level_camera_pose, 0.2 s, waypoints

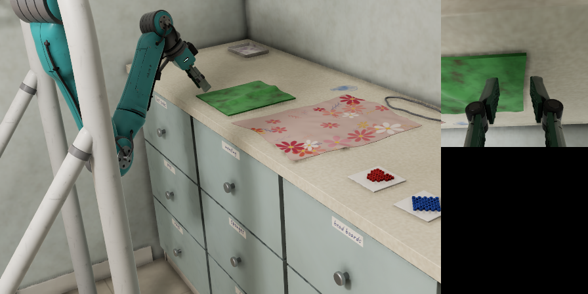R -103 561 1759, 46 86 22, -43 0 90, 35. Camera 600, -3 40 92, 100 9 0
R474640690546586522457500590035

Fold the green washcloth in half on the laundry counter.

R474641690545586522457500590035
